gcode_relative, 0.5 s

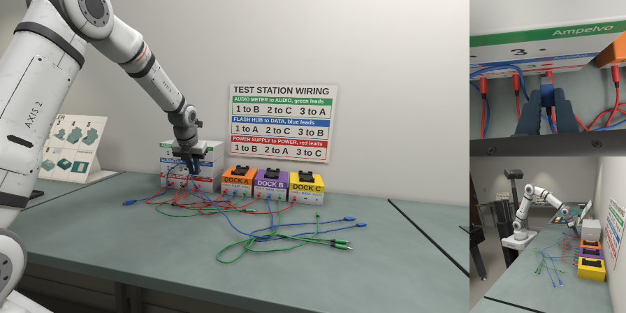R 675 48 97, 43 8 -90, 18 -98 -1, 15. Base. Camera -42 -416 324, 90 39 -20, 40 -92 4

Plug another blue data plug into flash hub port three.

G91 G1 X10.3 Y0.2 Z0.3 A0.0 B0.0 C0.0 S0.0
